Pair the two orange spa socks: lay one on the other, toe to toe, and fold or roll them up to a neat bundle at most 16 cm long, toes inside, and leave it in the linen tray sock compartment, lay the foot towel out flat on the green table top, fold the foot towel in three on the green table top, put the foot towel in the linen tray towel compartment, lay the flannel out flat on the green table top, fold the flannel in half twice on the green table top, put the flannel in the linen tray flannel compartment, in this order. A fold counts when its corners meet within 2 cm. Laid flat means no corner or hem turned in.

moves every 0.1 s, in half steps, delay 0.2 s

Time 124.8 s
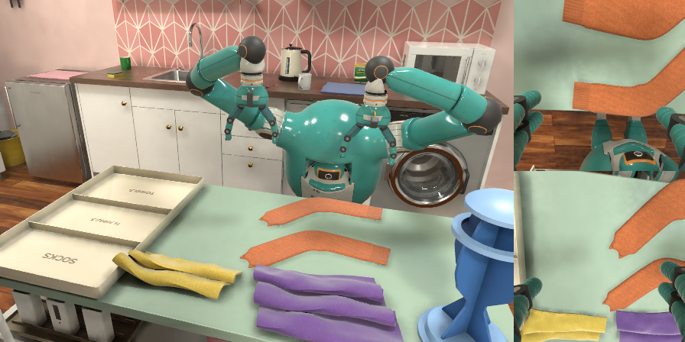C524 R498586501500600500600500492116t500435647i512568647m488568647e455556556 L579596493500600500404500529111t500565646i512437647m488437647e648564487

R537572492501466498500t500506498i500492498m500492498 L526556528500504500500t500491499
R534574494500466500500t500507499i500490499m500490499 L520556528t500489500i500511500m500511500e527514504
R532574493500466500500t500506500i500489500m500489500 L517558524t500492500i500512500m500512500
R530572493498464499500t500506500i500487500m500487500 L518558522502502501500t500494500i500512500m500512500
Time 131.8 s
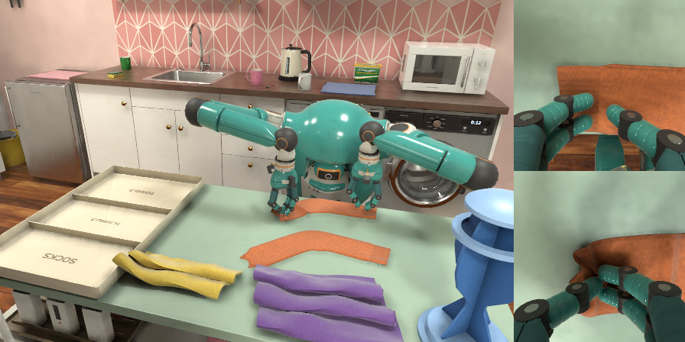C524 R521646502500600500583500556000t500495642i512507645m488506645e456576536 L586643508502600500405501532012t500515646i512486646m488486646e650602477

L500510500
L500512500
L500514500
L500512500
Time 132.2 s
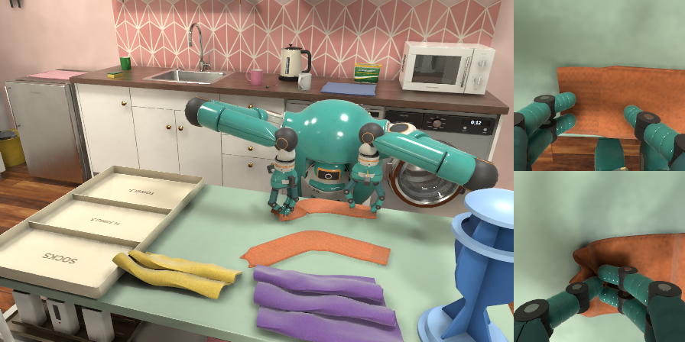C524 R521646502500600500583500556000t500495642i512507645m488506645e456576536 L586644508502600500405502531048t500533646i512468646m488468646e650603477

L500510500
hold
hold
L500506500t500497500i500503500m500503500
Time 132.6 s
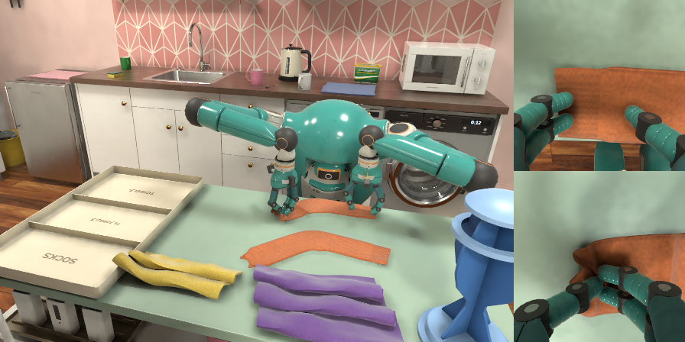C524 R521646502500600500583500556000t500495642i512507645m488506645e456576536 L586645508501600500405501531050t500533645i512467646m488467646e650604477

L497506501t500495500i500504500m500504500
Lt500484497i500512498m500512498
L497506501t500475492i500519495m500519495
L497506501t500474490i500521494m500521494
L497502501t500481493i500517496m500517496
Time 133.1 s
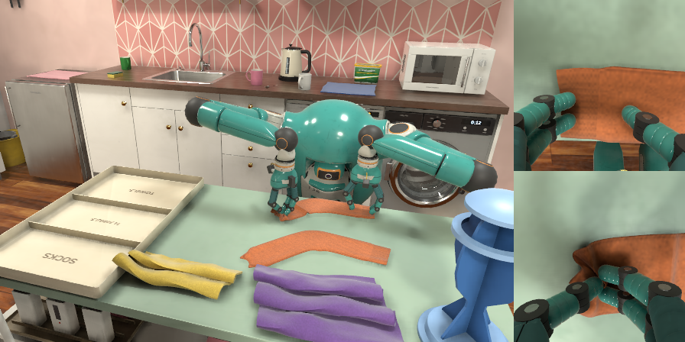C524 R521646502500600500583500556000t500495642i512507645m488506645e456576536 L585646508502600500405501531040t500528645i512471646m488471646e649604476

L497500501t500489497i500512498m500512498
L496500503t500492499i500509499m500509499
L495500502t500491497i500511497m500511497
L496502500t500490496i500511496m500511496
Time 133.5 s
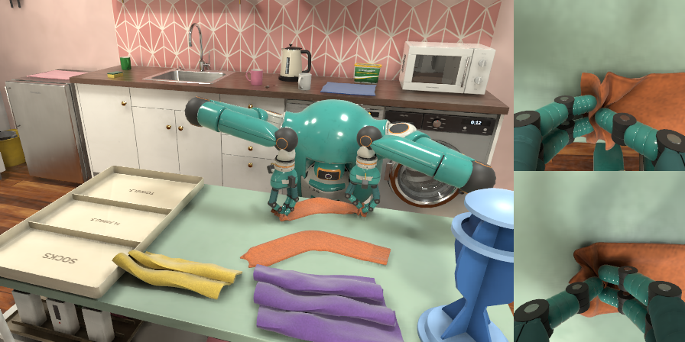C524 R521646502500600500583500556000t500495642i512507645m488506645e456576536 L584646509502600500405502531000t500505638i512490642m488490642e648605476

L496502500t500488495i500512496m500512496
Li500512495m500512495
L495502502t500488494i500513495m500513495
Lt500487493i500514494m500514494
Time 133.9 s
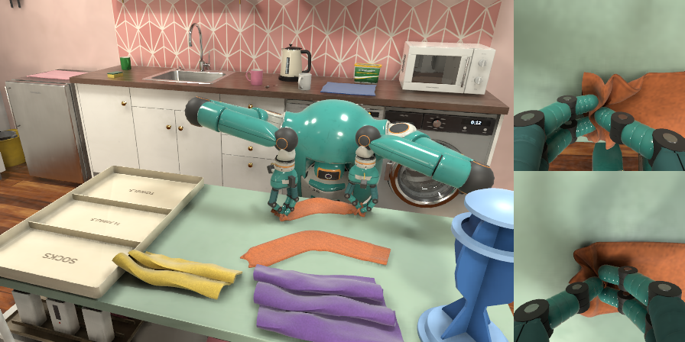C524 R521646502500600500583500556000t500495642i512507645m488506645e456576536 L584646509502600500405502531000t500504639i512491643m488491643e647605476

hold
Li500514494
Lm500514494
Lt500486493
hold
Li500515494
Lt500486492m500515493
hold
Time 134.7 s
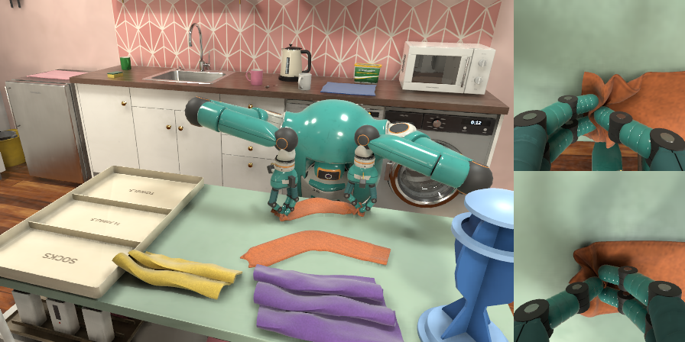C524 R521646502500600500583500556000t500495642i512507645m488506645e456576536 L583646509502600500405502531000t500504641i512491644m488491644e646605475

R501498498 L500500500t500485492i500516493m500516493e502490501
R501492498 L498492499
R498480499 L497482496e505468503
R499468497 L496470494500502500500t500484491
R500460496500502500500 L498460490i500516492m500516492e505464504
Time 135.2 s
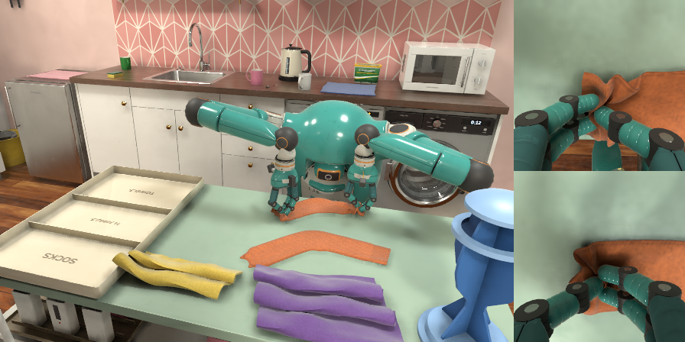C524 R521645501500600500583500556000t500495642i512507645m488506644e456577536 L583645509502600500405502531000t500504641i512492645m488492645e646603475

R498454490 L496452485500502500500e506460505
R497450483500502500500e503486504 L495448478500502500500e509452509
R497452479 L493450472500502500500e509458509
R495454473500502500500 L492452467500502500500e505464509
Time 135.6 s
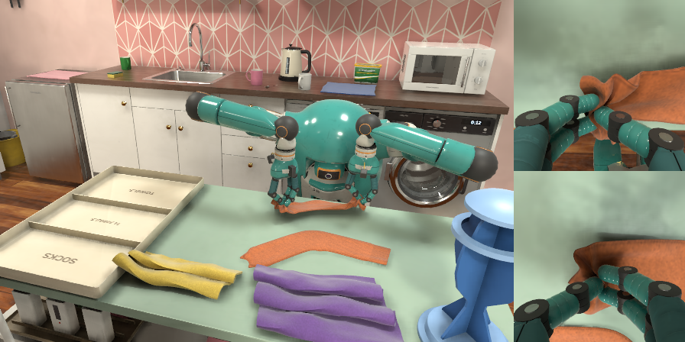C524 R521635500500600500584500555000t500495642i512507645m488506644e456573537 L582635506502600500406502533000t500504641i512492645m488492645e647594476

R493454465e515482496 L491452460500504500500e505460512
R491458460500502500500 L489458454e505462512
R490464457 L486466451500502500500e505466509
R488476456499502502500 L486478446500502500500
